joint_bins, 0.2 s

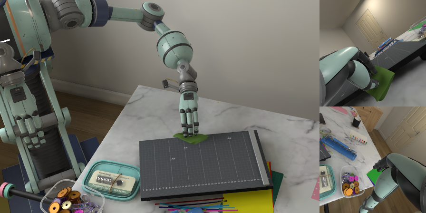R joints 108 20 -87 107 -108 92 -93, 514 11 1047, 0 0 -100, 100 0 0, 96, tips 15 -12 123, 21 106 124, 4 106 125, -13 107 122. L joints -25 65 14 100 127 -21 -67, 507 467 806, 52 -21 -83, -76 33 -56, 14, tips 15 -32 125, 21 -62 126, 5 -61 125, -13 -61 121. Torso joints 320. Camera 1459 49 1891, -69 24 -68, 39 92 -8

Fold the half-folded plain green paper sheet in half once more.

128 127 128 127 128 128 128 255 128 128 128 128 128 128 128 128 128 128 128 128 139 95 139 120 133 109 101 29 128 128 128 128 129 128 128 128 128 128 128 128 128
